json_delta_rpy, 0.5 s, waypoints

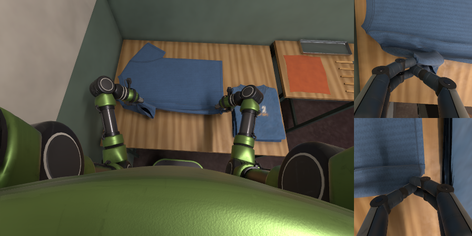R 473 -228 64, 12 0 -99, 1 -100 0, 0, tips 0 -2 140, 12 2 143, -12 6 144. L 443 248 147, 21 0 -98, 2 -100 0, 0, tips 0 3 141, 12 -3 144, -12 -4 144. Base. Camera 87 4 913, 35 3 -94, 7 -100 0

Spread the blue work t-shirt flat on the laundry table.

{"right": {"position": {"x": 27.0, "y": -0.1, "z": -2.1}, "rotation": {"roll": -0.2, "pitch": 2.2, "yaw": 0.0}, "thumb": {"thumb_x": 0.0, "thumb_y": 13.8, "thumb_z": -8.2}, "index": {"index_x": 0.0, "index_y": -11.4, "index_z": -6.2}, "middle": {"middle_x": 0.0, "middle_y": -13.6, "middle_z": -6.4}}, "left": {"position": {"x": 71.7, "y": 1.9, "z": -2.2}, "rotation": {"roll": -0.1, "pitch": 0.7, "yaw": 0.0}, "thumb": {"thumb_x": 0.0, "thumb_y": -14.9, "thumb_z": -8.9}, "index": {"index_x": 0.0, "index_y": 13.2, "index_z": -7.0}, "middle": {"middle_x": 0.0, "middle_y": 13.6, "middle_z": -7.0}}, "base": {"forward": 0.1, "left": 0.0, "turn_left": 0.0}}
